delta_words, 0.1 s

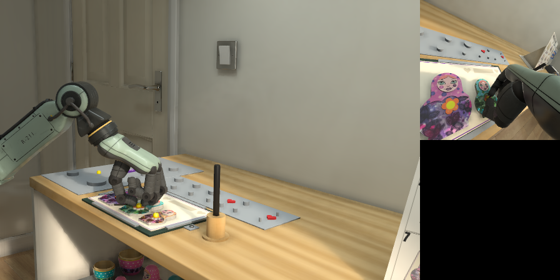R -144 324 954, 0 100 0, 100 0 -6, 0, tips 22 42 129, 25 67 131, 9 52 84, -13 49 75. Camera 1140, 0 18 98, 100 -3 0

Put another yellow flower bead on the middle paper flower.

R right 0t500499500i500501500m500500500r500501499
